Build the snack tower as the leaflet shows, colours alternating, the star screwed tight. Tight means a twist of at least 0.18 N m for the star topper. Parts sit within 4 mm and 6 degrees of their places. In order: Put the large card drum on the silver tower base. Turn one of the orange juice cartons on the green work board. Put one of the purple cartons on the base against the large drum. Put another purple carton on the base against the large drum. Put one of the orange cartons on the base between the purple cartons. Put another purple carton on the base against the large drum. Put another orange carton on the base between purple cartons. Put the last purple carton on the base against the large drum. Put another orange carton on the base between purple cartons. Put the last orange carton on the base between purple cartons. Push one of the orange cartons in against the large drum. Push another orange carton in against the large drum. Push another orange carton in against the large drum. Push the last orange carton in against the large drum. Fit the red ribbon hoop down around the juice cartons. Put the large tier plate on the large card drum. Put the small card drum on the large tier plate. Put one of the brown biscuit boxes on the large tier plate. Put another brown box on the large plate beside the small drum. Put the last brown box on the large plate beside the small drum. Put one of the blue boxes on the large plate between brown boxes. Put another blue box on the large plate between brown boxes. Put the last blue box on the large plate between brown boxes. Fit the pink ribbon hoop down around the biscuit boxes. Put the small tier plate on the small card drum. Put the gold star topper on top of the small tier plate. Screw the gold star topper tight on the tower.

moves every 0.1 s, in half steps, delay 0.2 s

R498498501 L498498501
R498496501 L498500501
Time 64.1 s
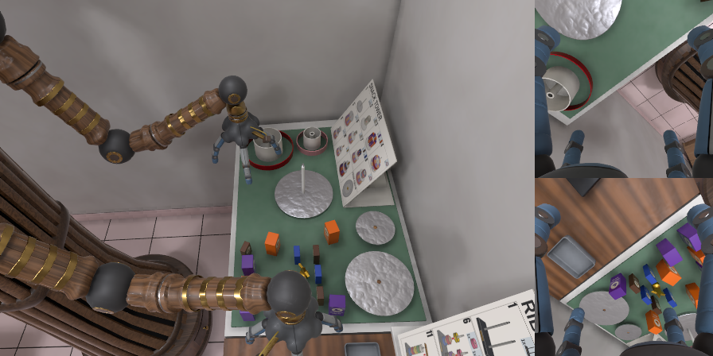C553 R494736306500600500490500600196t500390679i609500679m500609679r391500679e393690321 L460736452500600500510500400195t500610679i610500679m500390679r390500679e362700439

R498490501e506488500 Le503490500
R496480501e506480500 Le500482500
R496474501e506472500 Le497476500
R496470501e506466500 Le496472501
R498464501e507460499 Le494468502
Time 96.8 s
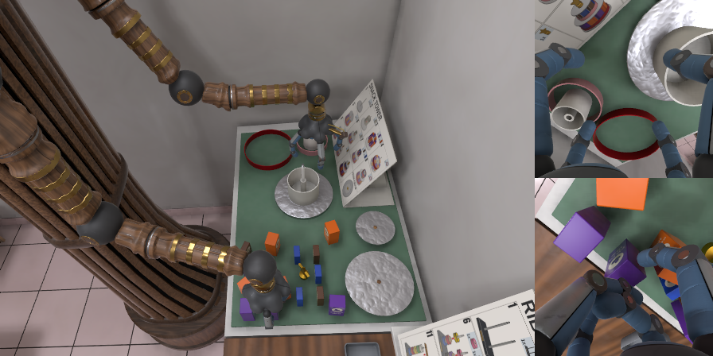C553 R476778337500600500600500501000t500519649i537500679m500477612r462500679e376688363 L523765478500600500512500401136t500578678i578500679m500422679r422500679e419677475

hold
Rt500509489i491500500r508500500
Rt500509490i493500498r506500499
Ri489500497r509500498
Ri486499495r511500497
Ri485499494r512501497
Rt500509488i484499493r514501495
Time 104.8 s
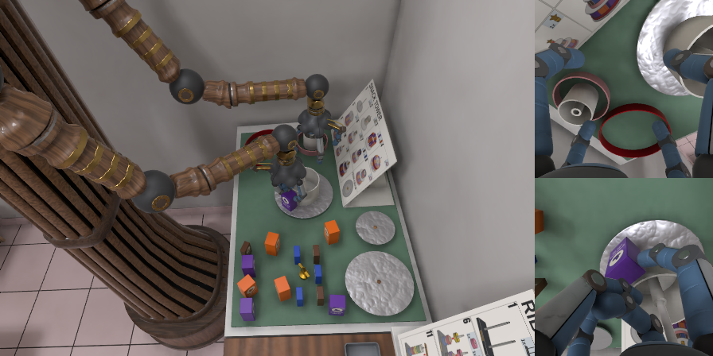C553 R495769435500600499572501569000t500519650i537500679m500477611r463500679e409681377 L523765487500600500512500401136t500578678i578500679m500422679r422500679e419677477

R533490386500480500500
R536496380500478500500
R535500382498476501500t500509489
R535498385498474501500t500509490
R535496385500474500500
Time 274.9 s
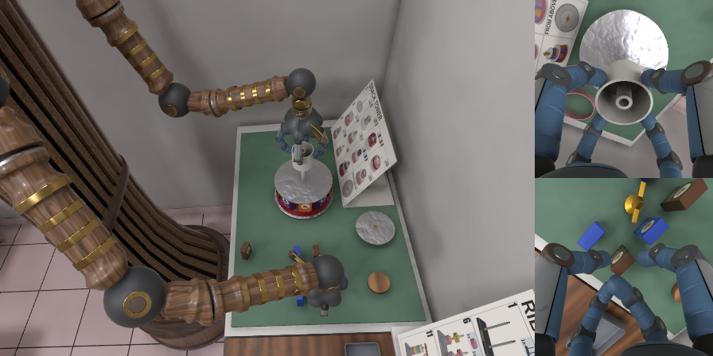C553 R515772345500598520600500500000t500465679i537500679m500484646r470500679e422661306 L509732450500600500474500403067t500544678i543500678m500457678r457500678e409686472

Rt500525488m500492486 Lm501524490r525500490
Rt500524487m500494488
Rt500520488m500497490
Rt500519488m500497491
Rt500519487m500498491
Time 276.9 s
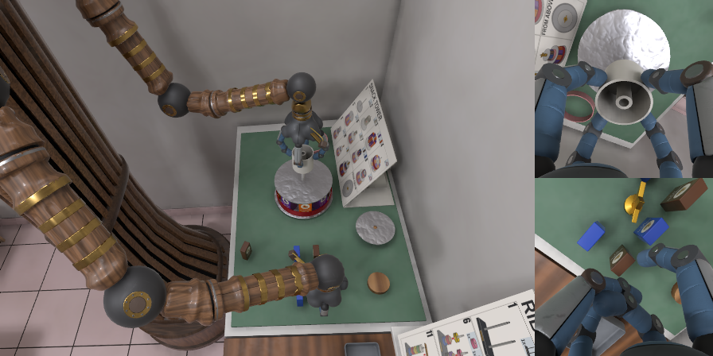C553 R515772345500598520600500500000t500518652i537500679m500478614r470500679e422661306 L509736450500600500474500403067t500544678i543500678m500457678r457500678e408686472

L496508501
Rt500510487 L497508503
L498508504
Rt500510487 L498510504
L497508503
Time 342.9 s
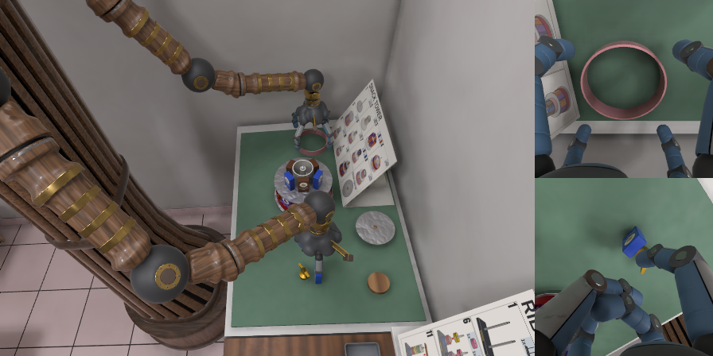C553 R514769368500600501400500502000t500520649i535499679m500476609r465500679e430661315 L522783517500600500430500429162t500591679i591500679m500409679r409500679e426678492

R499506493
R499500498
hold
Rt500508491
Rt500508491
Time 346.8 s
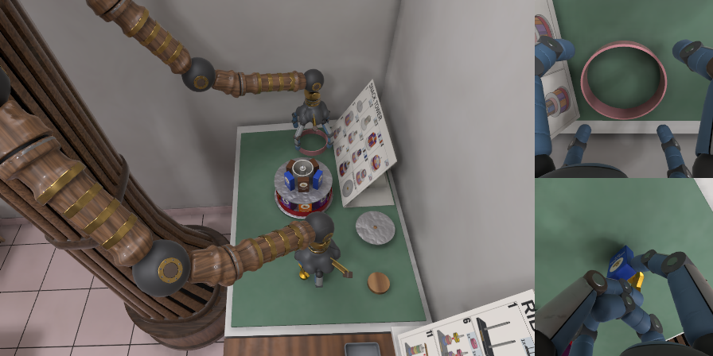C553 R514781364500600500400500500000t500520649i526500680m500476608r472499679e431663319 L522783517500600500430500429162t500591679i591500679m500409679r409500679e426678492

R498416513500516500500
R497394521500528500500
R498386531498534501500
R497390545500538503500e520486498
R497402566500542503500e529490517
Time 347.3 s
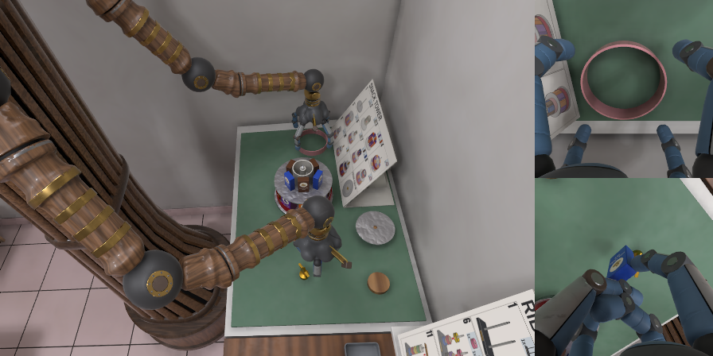C553 R514759368501600500401501515000t500520649i526500680m500476608r472499679e428661312 L522783517500600500430500429162t500591679i591500679m500409679r409500679e426678492

R496414583500544503500
R494428599500544503500
R490440607500546500500
R490452613500546500500
R492462616500546500500
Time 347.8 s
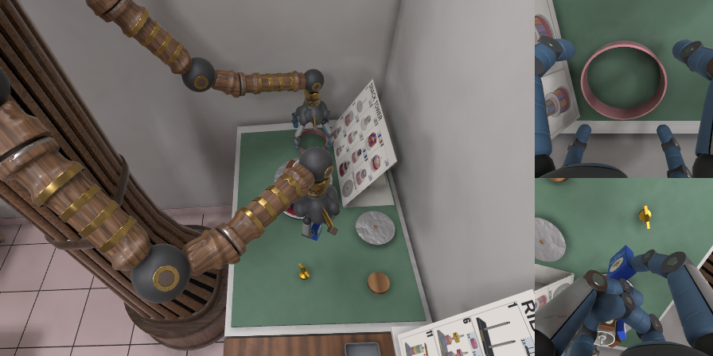C553 R513736389500600500415500553000t500520649i526500680m500476608r472499679e435661321 L522783517500600500430500429162t500591679i591500679m500409679r409500679e426678492

R491474617500548500500
R489484618500548500500
R488490620500544500500e535496589
R488494620500544500500e534490590
R491496620502544499500e529488594
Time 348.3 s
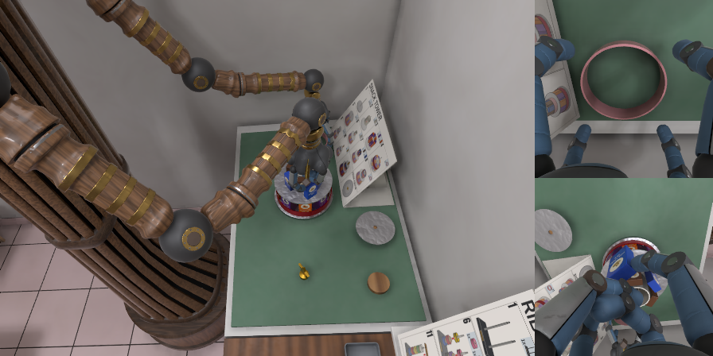C553 R511728421500600499447500585000t500520649i526500680m500476609r472499679e444663344 L522783517500600500430500429162t500591679i591500679m500409679r409500679e426678492

R492498619502542499500e525486595
R491500614502538499500e522484595
R490506607503534497500e518482590
R492518584503528497500
R496526556503522497500
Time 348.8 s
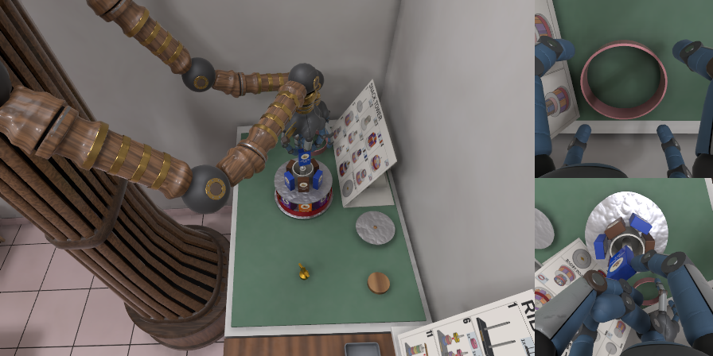C553 R509728454499600499484501599000t500520650i526500680m500476608r472499679e450659371 L522783517500600500430500429162t500591679i591500679m500409679r409500679e426678492

R498528528503514497500
R500522506502508499500
R499512496
hold
hold
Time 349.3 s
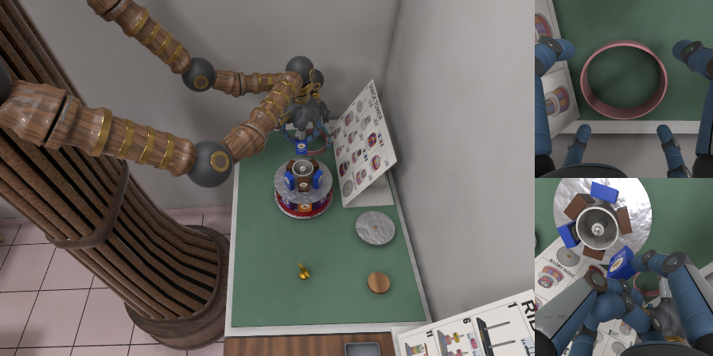C553 R508735465499600499500501600000t500520649i526500680m500476608r472499679e450658379 L522783517500600500430500429162t500591679i591500679m500409679r409500679e426678491

R499498498502500499500
R499500498
R497508497
R495522497500498500500
R495546497498498501500
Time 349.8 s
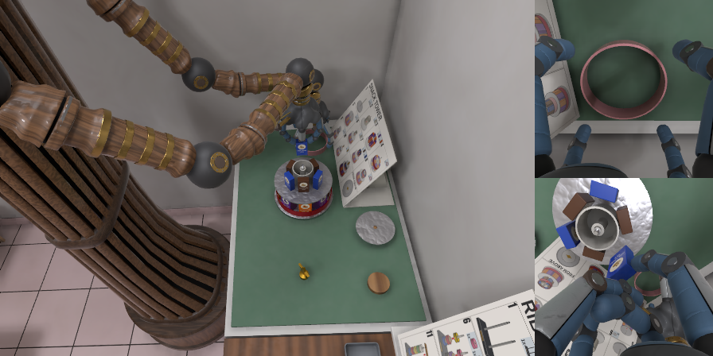C553 R508735466500600500500500600000t500520650i526500680m500476608r472499679e449658379 L522783517500600500430500429162t500591679i591500679m500409679r409500679e426678492

R496564495498498501500
R495564497
R496554498
R496538498
R497522497
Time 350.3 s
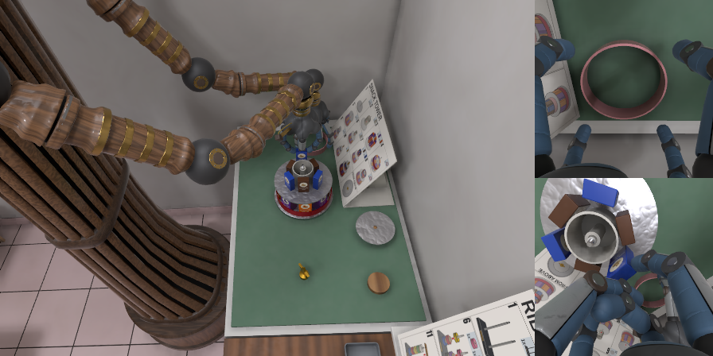C553 R508750465498600499499501600000t500520649i526500680m500476608r472499679e447660384 L522783517500600500430500429162t500591679i591500679m500409679r409500679e426678492

R499510498
R497504500
hold
hold
R497498497
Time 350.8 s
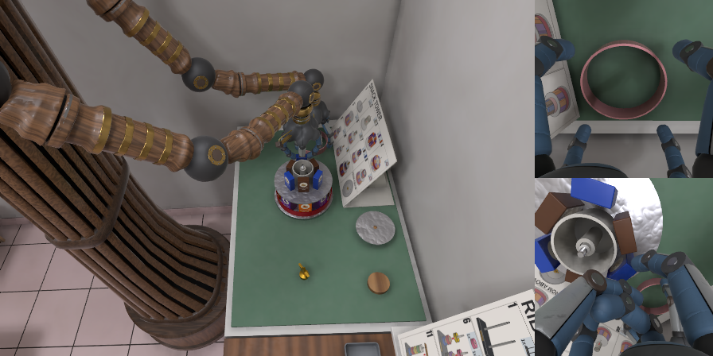C553 R508755466499600499499501600000t500520650i526500680m500476608r472499679e447660385 L522783517500600500430500429162t500591679i591500679m500409679r409500679e426678492

hold
hold
hold
R497496497
R498496494
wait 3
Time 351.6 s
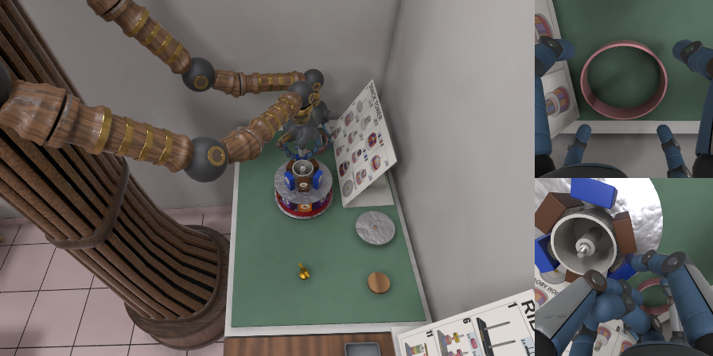C553 R508755465499600499499501600000t500520650i526500680m500476608r472499679e446660385 L522783517500600500430500429162t500591679i591500679m500409679r409500679e426678492

Ri507500500r492500500
Rt500508489
Ri507500499r493500499
Rt500508489i508500500r495500500
Rt500508490i504500500r499500500
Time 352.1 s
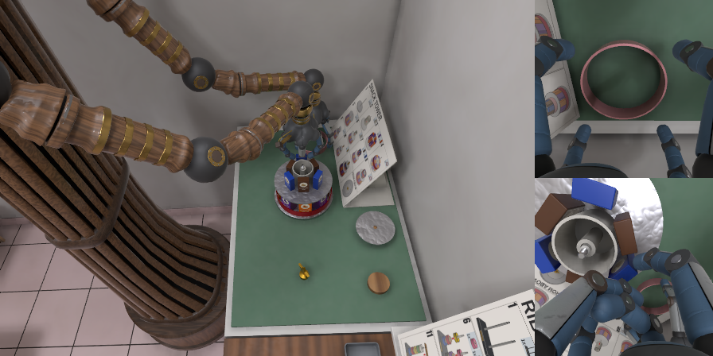C553 R508755465499600499499501600000t500520648i532500679m500476608r466499679e446660385 L522783517500600500430500429162t500591679i591500679m500409679r409500679e426678492

Ri501500500
Rt500508491r501501500
Rt500508491m500499505
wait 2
Rt500508489
Rt500508489m500498504
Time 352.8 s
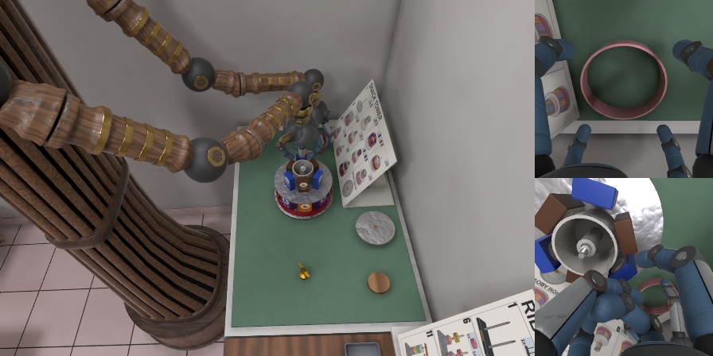C553 R508755465499600499499501600000t500520648i535500679m500476608r465500679e446660385 L522783517500600500430500429162t500591679i591500679m500409679r409500679e426678492

hold
R496494498
R497488497t500508490
R498474494t500508491
R498458489t500508491
R497450463e507500459
R497452436e501510438
R496466429500502500500t500508489e491516438
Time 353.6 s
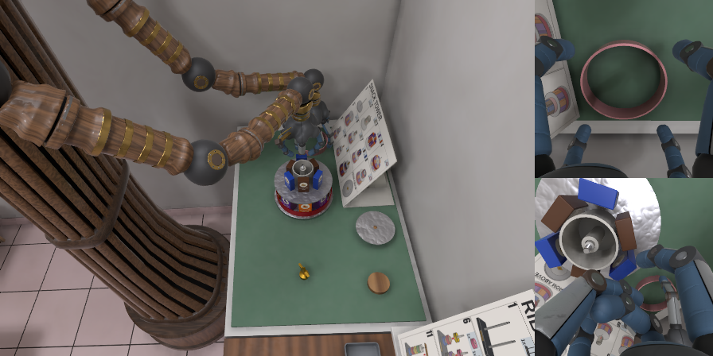C553 R508748464499600499499501600000t500520649i535500679m500476608r465500679e447661378 L522783517500600500430500429162t500591679i591500679m500409679r409500679e426678492

R494482436500502500500t500508489
R496492456
R498498473
R497498487t500508491
hold
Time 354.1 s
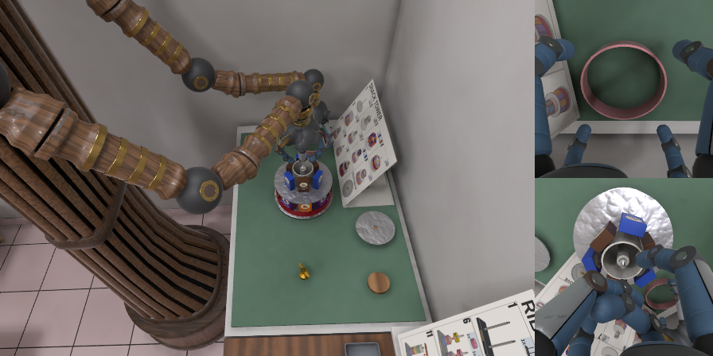C553 R507742448500600500500500600000t500520648i535500679m500476608r465500679e443666365 L522783517500600500430500429162t500591679i591500679m500409679r409500679e426678492

Rt500508491
hold
Rt500507491m500499506
Rt500493507i511500503m500505519r489500503
Rt500459530i535500507m500539562r465500507
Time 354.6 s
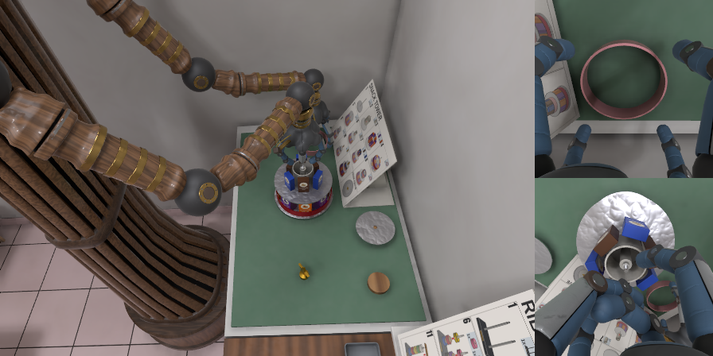C553 R507742447500600499500501600000t500520649i535500679m500476608r465500679e443666365 L522783517500600500430500429162t500591679i591500679m500409679r409500679e426678492

R499498498t500408537i558500504m500590577r442500504
Rt500395521i562500497m500616559r438500497
Rt500421503i543500493m500595519r457500493
Rt500454491m500560494
hold
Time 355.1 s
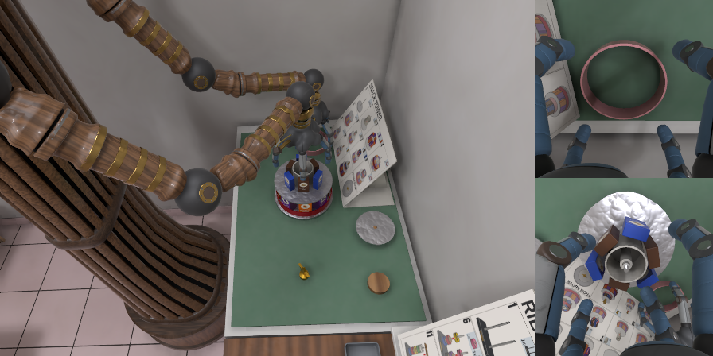C553 R508742447500600499500501600152t500411685i602500682m500582686r398500682e443665365 L522783517500600500430500429162t500591679i591500679m500409679r409500679e426678492

Rt500489496
Rt500496499
hold
Rt500504501i499500500m500499500r501500500
R499510498494500500500t500511500i494500500m500494500r506500500 L499498498
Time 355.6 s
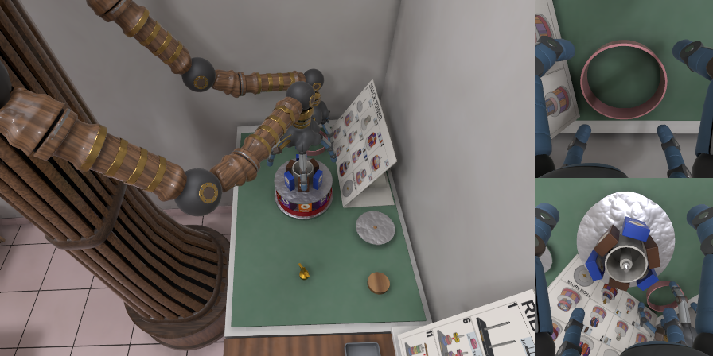C553 R508742447500600499500501600196t500389679i609500679m500609679r391500679e443666365 L522783517500600500430500429162t500591679i591500679m500409679r409500679e426678492

R498524501486500499500t500513500i489500500m500488500r512500500 L499502498
R497542508476500500500t500504501i494500502m500494502r506500502 L497506500
R495556510466500501500t500496499i501500499m500501499r499500499e538452592 L497510500499502498500
R498556507467500499500t500499499i498500499m500498499r502500499e531452596 L497514500
R502546499480500496500t500502499i499500499m500498499r502500499e509474571 L497516500
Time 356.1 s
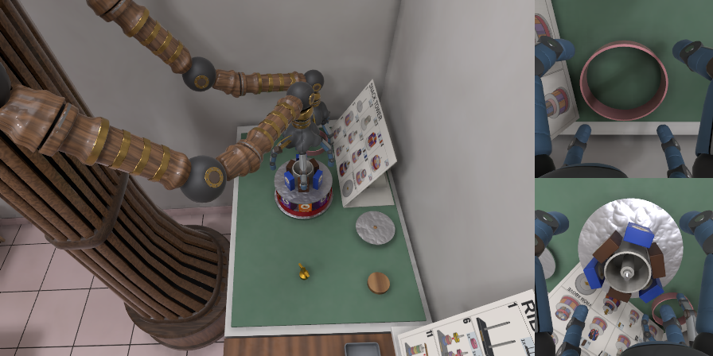C553 R507752448499598481500519598183t500398680i601500680m500601680r399500680e448660378 L522785517500600500429500429162t500591679i591500679m500409679r409500679e427678492

R498536494493500498500t500505500i497500499m500497499r504500499e496492541 L496516498
R498520491t500511502i486500502m500486502r514500502 L496514495
R496508493t500501500i499500500m500499500r501500500 L496512495
Rt500504501i493500501m500493501r507500501 L499508498
R499498496t500497499i505500499m500506499r494500499 L497508500
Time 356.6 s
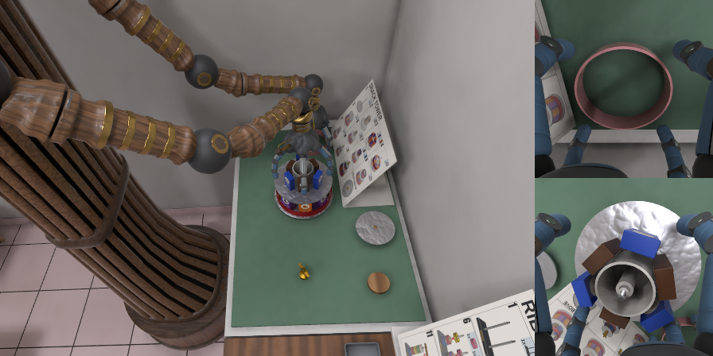C553 R508760448500596472500528596166t500406680i592500680m500591680r409500680e449657388 L522790517500600499429500430162t500591679i591500679m500409679r409500679e429676493

R501498492 L497508500
R499500487 L497504500
R498498486 L497502497
R498498486t500499500
R496498490
